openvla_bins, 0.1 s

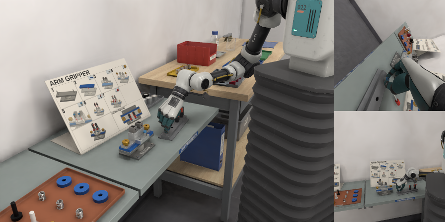R 1 74 1194, -27 82 50, -41 37 -83, 0, tips 15 36 123, 16 58 125, 7 44 68, -10 40 60, -21 40 54. Base. Camera 591, -1 -91 -41

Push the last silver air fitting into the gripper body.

128 124 126 128 128 128 0 128 126 129 128 129 129 128 128 127 128 128 127 128 128 128 128 128 128
